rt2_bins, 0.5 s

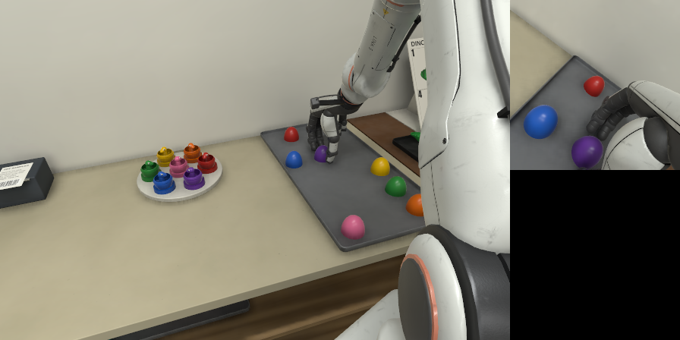R 621 -417 30, 0 0 -100, 94 -34 -1, 55, tips 22 28 177, 34 105 178, 9 105 178, -14 57 94, -30 56 84. Base. Camera 42 215 521, 70 -47 -55, -59 -81 -6

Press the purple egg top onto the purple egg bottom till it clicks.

0 128 129 127 128 128 128 164 128 131 129 128 125 129 128 124 128 128 128 128 128 128 128 128 128 128
